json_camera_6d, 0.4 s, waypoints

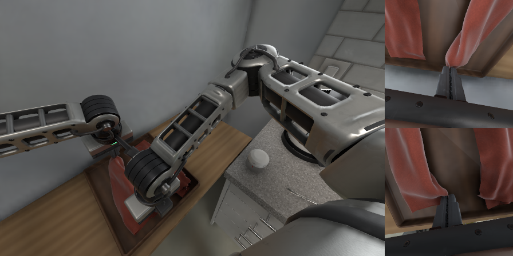R -96 213 390, -12 67 73, 70 -46 54, 2. L -256 81 468, -30 54 79, -70 43 -56, 2. Base. Head -22 45. Camera 449, 0 -71 -71
{"right": {"position": [-0.096, 0.213, 0.390], "rotation": [-0.701, -0.583, 0.412, 0.703, -0.464, 0.539], "gripper": 0.002}, "left": {"position": [-0.256, 0.081, 0.468], "rotation": [0.647, 0.720, -0.250, -0.702, 0.435, -0.565], "gripper": 0.002}, "base": [0.000, 0.000, 0.000], "head": [-0.384, 0.785]}

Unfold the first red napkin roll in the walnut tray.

{"right": {"position": [-0.099, 0.200, 0.373], "rotation": [-0.702, -0.578, 0.416, 0.703, -0.468, 0.536], "gripper": 0.000}, "left": {"position": [-0.256, 0.081, 0.467], "rotation": [0.647, 0.720, -0.250, -0.702, 0.435, -0.564], "gripper": 0.002}, "base": [0.000, 0.000, 0.000], "head": [-0.383, 0.785]}
